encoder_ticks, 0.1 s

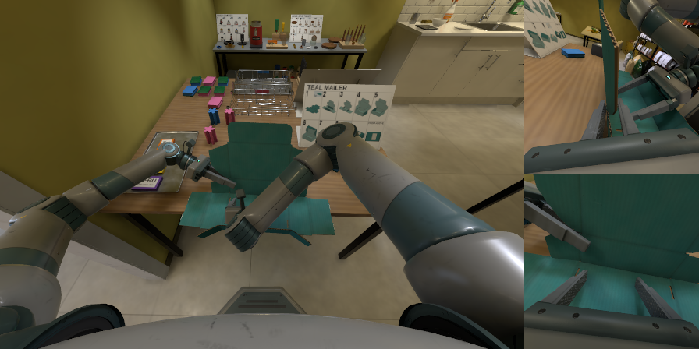R joints 78 -1 -121 123 -153 106 -47, 491 48 800, 74 -1 -67, -1 -100 0, 112. L joints 49 45 -63 88 130 -67 -60, 550 114 848, -22 -89 -39, -91 5 40, 27. Torso joints 680. Base. Head 0 50. Camera 131 2 1400, 64 0 -77, 0 -100 0
2939,2040,671,3452,307,3252,1514,112,2603,2563,1336,3053,3522,1289,1371,27,680,0,0,2048,2047,2617

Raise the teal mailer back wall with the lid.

2935,2044,669,3446,310,3238,1511,112,2584,2587,1344,3103,3495,1342,1309,21,679,0,0,2048,2047,2617
